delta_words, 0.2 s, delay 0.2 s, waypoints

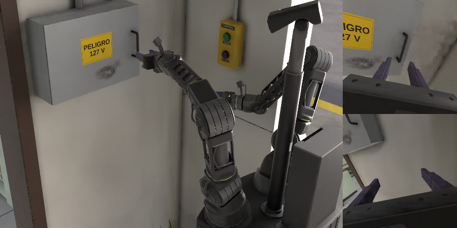R 142 890 1834, -94 7 33, 33 4 94, 110. L -88 631 1676, -44 17 88, 89 -3 45, 45. Camera 1974, 1 47 88, 100 -2 0

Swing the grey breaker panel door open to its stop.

R right 0 tipaway 0 L right 2 up 20 away 17 tipnear 1 ccw 1 tipleft 2
